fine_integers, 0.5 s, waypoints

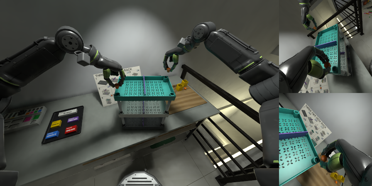R 613 -178 416, 0 1 -100, 79 61 0, 17, tips 16 29 124, 24 61 126, 6 62 125, -11 43 56, -22 42 51. L 460 108 418, 0 0 -100, -48 88 0, 16, tips 16 -33 123, 24 -64 125, 7 -65 125, -10 -43 56, -22 -41 51. Base. Head 0 43. Camera 109 -3 689, 73 0 -68, 0 -100 0
61335,-17790,41644,-13904,-28116,-66,1708,1557,2910,12414,2436,6069,12574,613,6168,12508,-1057,4260,5605,-2197,4183,5097,46009,10768,41785,7708,-30421,-28,1628,1625,-3310,12329,2392,-6352,12537,695,-6523,12543,-1006,-4284,5594,-2174,-4141,5091,0,0,0,-3,7491

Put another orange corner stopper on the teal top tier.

61212,-17548,41768,-13909,-28129,-40,175,1657,3713,12217,2337,5595,12441,603,5756,12366,-1075,4274,5578,-2122,4185,5042,45869,11012,41814,7704,-30427,14,130,1749,-4744,11871,2227,-5621,12296,678,-5873,12315,-1019,-4312,5575,-2136,-4141,5089,-10,24,0,20,7491
